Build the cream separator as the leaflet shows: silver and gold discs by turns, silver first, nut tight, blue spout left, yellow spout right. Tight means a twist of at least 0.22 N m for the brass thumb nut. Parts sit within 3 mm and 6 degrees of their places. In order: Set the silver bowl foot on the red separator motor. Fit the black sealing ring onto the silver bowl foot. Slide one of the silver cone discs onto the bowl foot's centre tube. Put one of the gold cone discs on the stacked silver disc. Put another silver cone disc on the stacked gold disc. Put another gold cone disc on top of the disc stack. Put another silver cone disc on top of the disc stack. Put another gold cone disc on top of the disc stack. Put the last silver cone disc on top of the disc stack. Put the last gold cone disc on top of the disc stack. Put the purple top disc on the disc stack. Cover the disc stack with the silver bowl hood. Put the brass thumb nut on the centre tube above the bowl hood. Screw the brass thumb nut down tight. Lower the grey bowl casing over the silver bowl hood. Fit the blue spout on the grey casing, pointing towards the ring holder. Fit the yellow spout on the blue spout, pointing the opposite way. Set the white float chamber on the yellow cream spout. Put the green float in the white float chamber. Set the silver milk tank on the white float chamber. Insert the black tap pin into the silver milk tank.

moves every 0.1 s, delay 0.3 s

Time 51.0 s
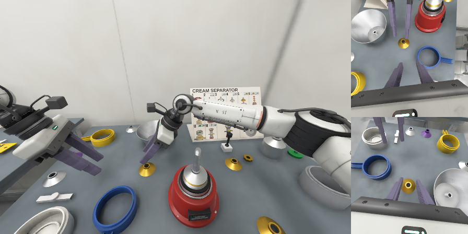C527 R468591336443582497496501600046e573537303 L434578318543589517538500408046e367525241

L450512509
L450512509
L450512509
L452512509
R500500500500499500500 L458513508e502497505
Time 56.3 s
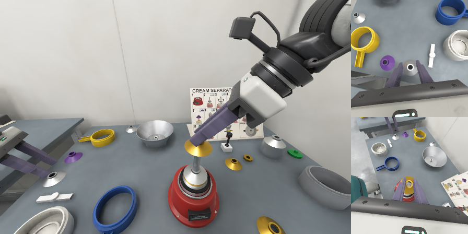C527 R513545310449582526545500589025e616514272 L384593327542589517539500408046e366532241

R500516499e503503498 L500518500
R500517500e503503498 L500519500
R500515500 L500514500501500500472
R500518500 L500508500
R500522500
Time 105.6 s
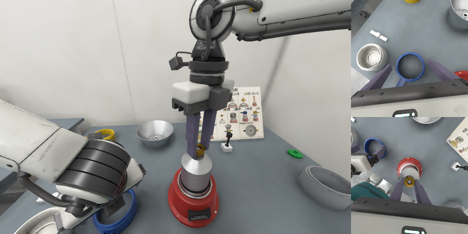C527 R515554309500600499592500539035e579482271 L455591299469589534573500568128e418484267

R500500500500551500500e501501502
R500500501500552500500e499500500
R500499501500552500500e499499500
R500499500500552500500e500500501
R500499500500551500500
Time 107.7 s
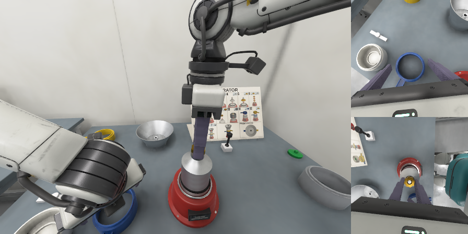C527 R515555309500600500485500401035e574476264 L455591299469589534573500568128e418484267

R500501500500487500500
R500501500500465500500
R501501499500451500500
R500500500500446500500
R500500500500445500500
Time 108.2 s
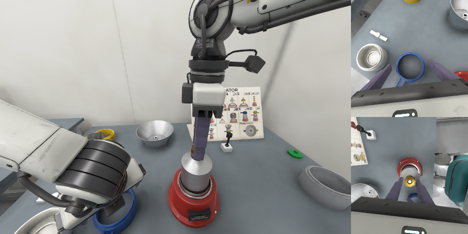C527 R515554309500600500500500400046e577478267 L455591299469589534573500568128e418484267

R500500500500445500500
R500500500500446500500
R500500500500446500500e506513512
R500501500500445500500
R500500500500445500500
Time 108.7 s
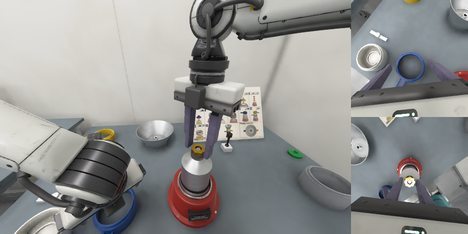C527 R515554309500600500585500448046e582487276 L455591299469589534573500568128e418484267

R500500500500446500500
R500500500500446500500e503513510
R500500500500445500500
R500500500500445500500
R500501500500446500500e502513509
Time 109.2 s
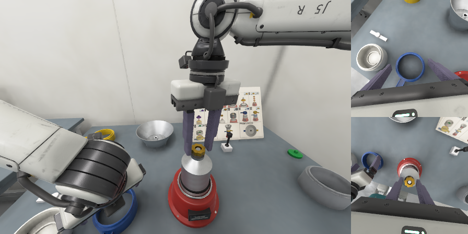C527 R515554309500600500589500546046e585495283 L455591299469589534573500568128e418484267

R500500500500446500500
R500500500500445500500
R500500500500445500500
R500500500500445500500e499511507
R500500500500445500500e499505504
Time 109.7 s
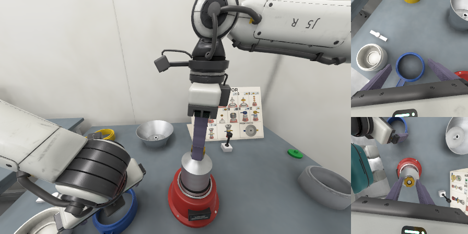C527 R515554309500600500515500599046e585501287 L455591299469589534573500568128e418484267

R500500500500446500500e499502502
R500501500500446500500e499500501
R500500500500445499500e499499500
R500500500500445499500e499502501
R500500500500445500500e500501500
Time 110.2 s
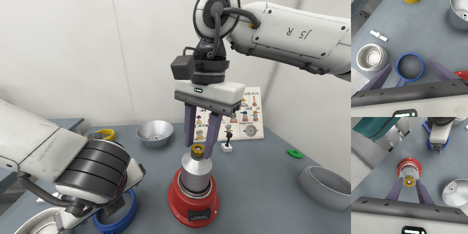C527 R515554309500600500417500555046e585506290 L455591299469589534573500568128e418484267

R500500500500445500500e500501501
R500499500500446500500e500498499
R500500500500446500500
R500500500500456500485e499506503
R500502500500475500500
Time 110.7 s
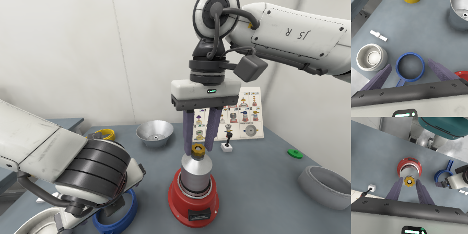C527 R515554309500600500410500456046e585506290 L455591299469589534573500568128e418485267

R500501500500490500500
hold
R500500500
hold
hold
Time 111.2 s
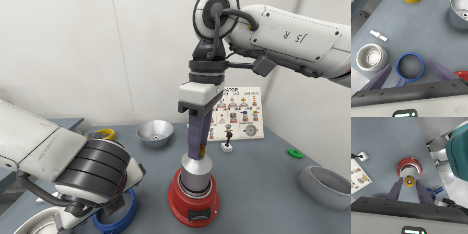C527 R515554309500600500446500416035e585508292 L455591299469589534573500568128e418484267

R500500500500500500493
R500500500500500500504
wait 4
R500501500
hold
hold
R500501500500522500500
R500501500500543500500
R500501500500551500500e502487492
R500501500500552500500
R500501500500552500500
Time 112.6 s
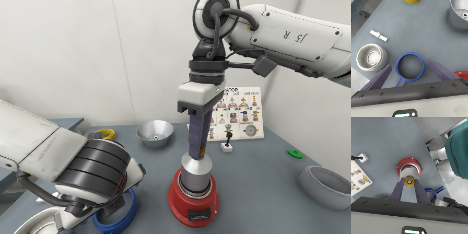C527 R515554309500600500429500430035e585506291 L455591299469589534573500568128e418484267

R500501500500551500500e500487492
R500501499500551500500
R500501499500552500500e499487490
R499501500499552500500
R499501500499551500500e497487490
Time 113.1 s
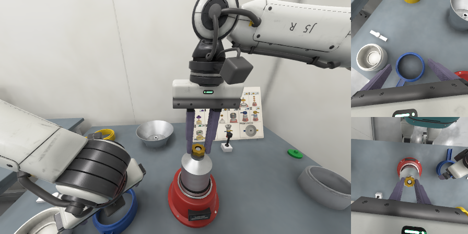C527 R515555309500600500402500520035e585499286 L455591299469589534573500568128e418484267

R499501500500551500500
R499501500500552500500
R499501500500552500500e497486489
R499501500500551500500
R499501500500551500500
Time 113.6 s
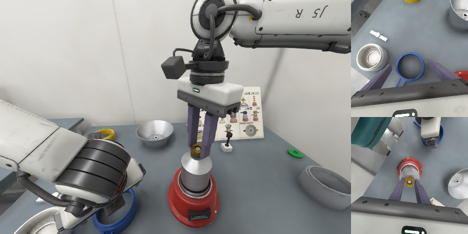C527 R515554309500600500462500592035e584492281 L455591299469589534573500568128e418484267

R499501500500552500500e494485486
R499501500500552500500
R499501500500551500500
R500501500500551500500e491486485
R500501500500551500500e494491490
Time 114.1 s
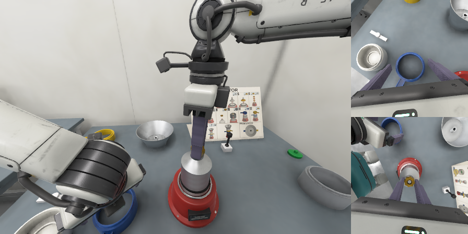C527 R515555309500600500555500583035e581484274 L455591299469589534573500568128e418484267

R499501501500552500500e498498497
R499501501500552500500e499500500
R500501501500551500500e500500500
R500501501500551500500e501501501
R500501501500552500500e499499499
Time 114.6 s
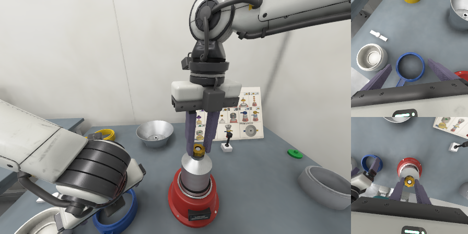C527 R515555309500600500600500501035e578481270 L455591299469589534573500568128e418484267

R500501501500552500500e499498498
R500500500500551500500e500500500
R500500501500551500500e501501501
R500500501500552500500e498498498
R500500500500548500500
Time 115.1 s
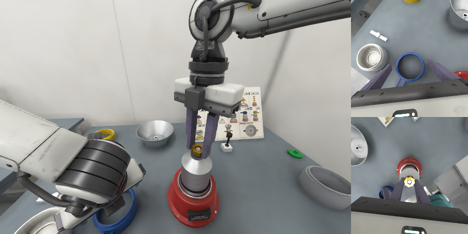C527 R515555309500600500557500418035e578480269 L455591299469589534573500568128e418484267

R500500500500530500500
R500500500500511500500
hold
hold
R501500500500500500511
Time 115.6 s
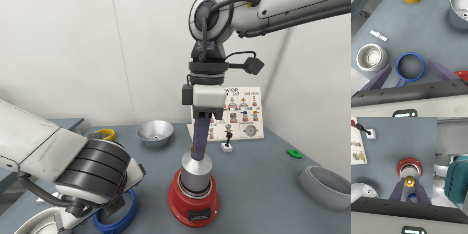C527 R515555309500600500485500401035e576478267 L455591299469589534573500568128e418484267

hold
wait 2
R500500500
hold
R499500500500496500500
R500500500500477500500
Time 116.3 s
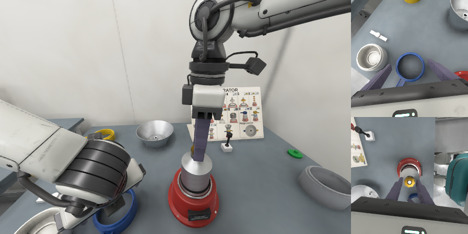C527 R515555309500600500484500401046e576478267 L455591299469589534573500568128e418484267

R500500500500456500500
R500500500500447500500
R500500500500445500500
R500500500500445500500
R500501500500446500500
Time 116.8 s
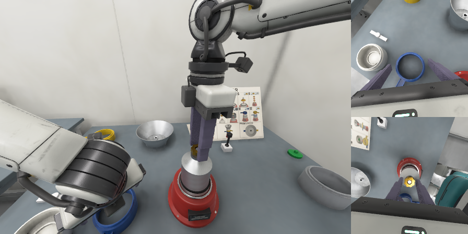C527 R515555309500600500538500408046e580483272 L455591299469589534573500568128e418484267

R500500500500446500500e506513512
R500500500500445500500
R500500500500445500500
R501501501500445500500
R500500500500446500500e503513510
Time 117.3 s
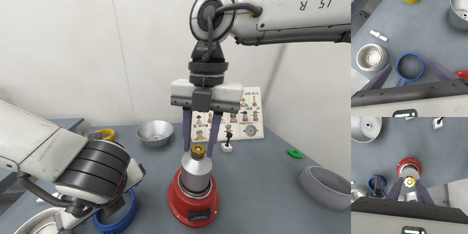C527 R515555309500600500599500486046e584491280 L455591299469589534573500568128e418484267

R500500500500446500500
R500500500500445500500
R500501500500445500500e501513509
R500500500500446500500
R500500500500446500500
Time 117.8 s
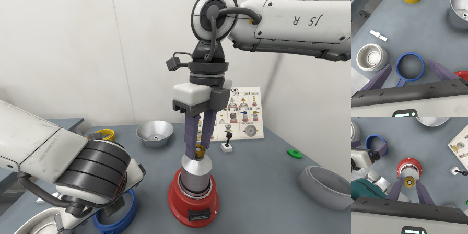C527 R515555309500600500562500578046e585499286 L455591299469589534573500568128e418484267

R500500500500445500500
R500500500500445500500e498511507
R500500500500445500500e499504502
R500500500500445500500e499501501
R500500500500446500500e499499500
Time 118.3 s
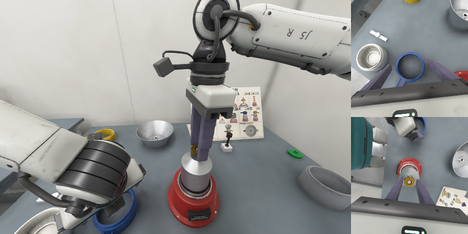C527 R515555309500600500464500593046e585506290 L455591299469589534573500568128e418484267

R500500500500446499500e499500500
R500500500500445500500e499499500
R500500500500445500500e500500500
R500500500500445500500e499502502
R500500500500445500500e499500501
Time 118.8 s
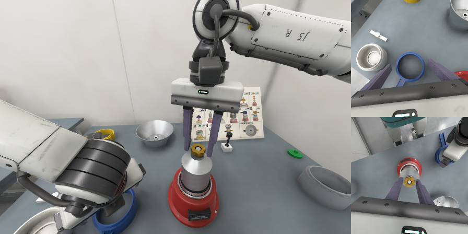C527 R515555309500600500401500516046e585506290 L455591299469589534573500568128e418484267

R500500500500445500500
R500500500500449500485e499508504
R500501500500466500500
R500501500501484500500
hold
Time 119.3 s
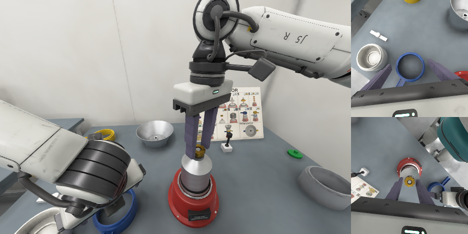C527 R515555309500600499434499425046e585508292 L455591299469589534573500568128e418484267

R500501500500499500500
hold
hold
R500500500500500500493
R500500500500500500504
hold
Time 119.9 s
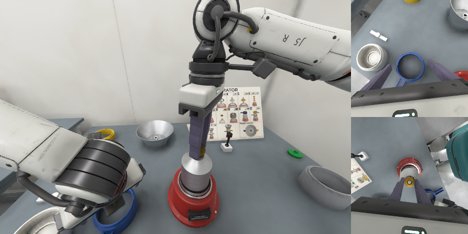C527 R515555309500600500446500416036e585509292 L455591299469589534573500568128e418484267

hold
R500500500499522500500
R500500500499543500500
R500500500500551500500e502488493
R500500500500551500500
R500500500500551500500e501487492
R500500500500552500500
R500500500500552500500e500487491
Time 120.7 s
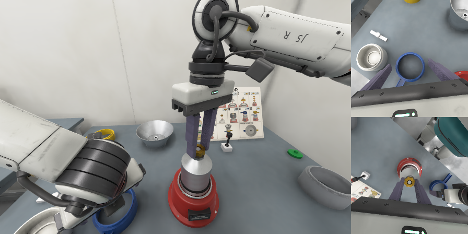C527 R515555309500600500407500462036e585505290 L455591299469589534573500568128e418484267

R500500500500552500500
R499500500500551500500
R499500500500551500500e499486490
R499500500500552500500
R500500500500552500500
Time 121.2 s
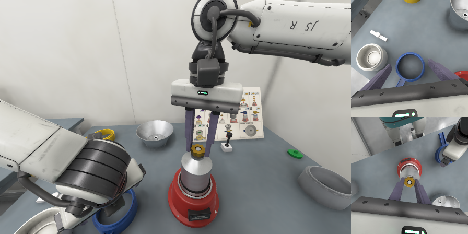C527 R515555309500600500417500556036e585498285 L455591299469589534573500568128e418484267

R500500500500551500500e497486488
R499500500500551500500
R499500500500552500500
R500500500500552500500e494485487
R500500500500551500500
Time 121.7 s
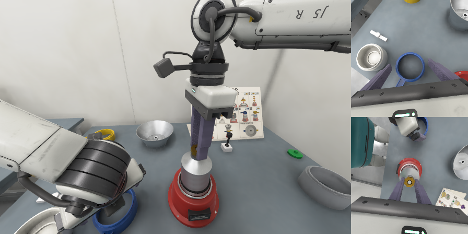C527 R515555309500600499490501599036e584492280 L455591299469589534573500568128e418484267

R500500500500551499500
R499500500500551499500e490485486
R499500501500552500500
R500500501501552500500e494491491
R500500501501551500500e499498497
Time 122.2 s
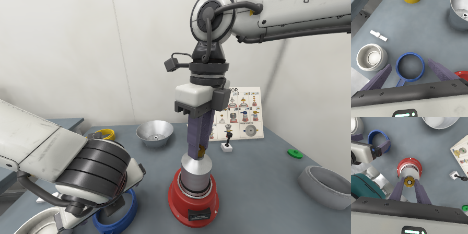C527 R515555309500600499583500556036e580483272 L455591299469589534573500568128e418484267

R500500501500551500500e499499499
R500500500500552500500e499499499
R500500500500552499500e500500501
R500500500500551500500e500501502
R500500501500551500500e500500500
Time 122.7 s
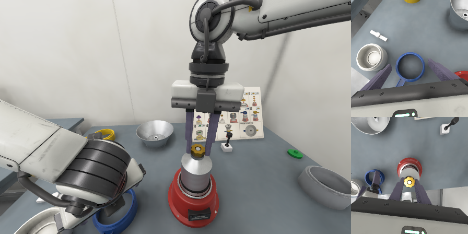C527 R515555309500600500593500463036e578481269 L455591299469589534573500568128e418484267

R500500500500552500500e498500499
R500500500500552500500
R500500500500548500500
R500499500500530500500
hold
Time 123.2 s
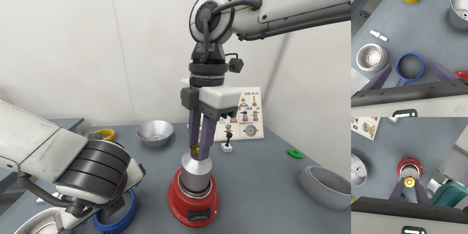C527 R515555309500600500521500402036e578480268 L455591299469589534573500568128e418484267

hold
R500499500499500500500
hold
hold
hold
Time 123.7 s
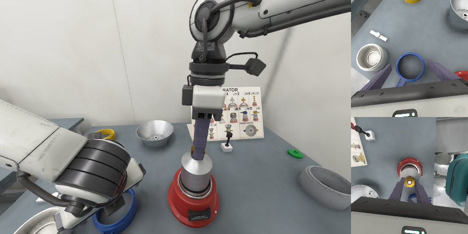C527 R515555309500600500485500401036e576478266 L455591299469589534573500568128e418484267

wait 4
R500499499500500499510
hold
hold
hold
R500499500
hold
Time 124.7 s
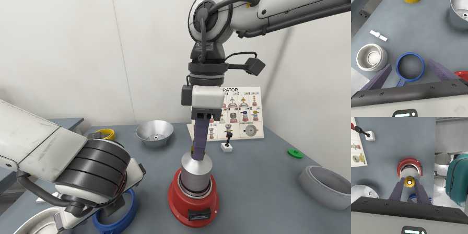C527 R515555309500600500485500401036e576477266 L455591299469589534573500568128e418484267

R500500500500488500500
R500500500500466500500
R500501500500450500500
R500501500500446500500
R500500500500445500500
